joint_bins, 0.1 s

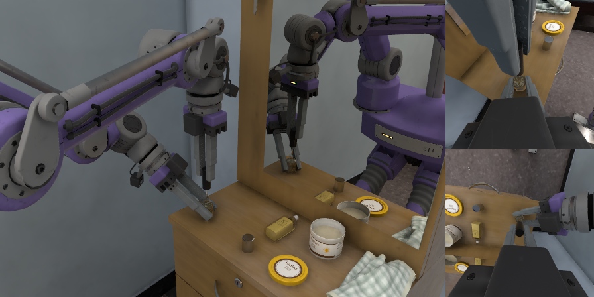R joints -20 40 77 -4 80 -163, 571 43 110, 0 0 -100, -6 100 0, 17. L joints 2 28 119 48 60 -78, 575 41 16, 39 -63 -67, -85 -52 -1, 23. Torso joints 180. Camera 89 -519 546, 61 65 -46, 73 -68 1

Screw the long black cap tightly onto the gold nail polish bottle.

128 129 131 128 128 128 0 128 128 128 128 128 128 0 128
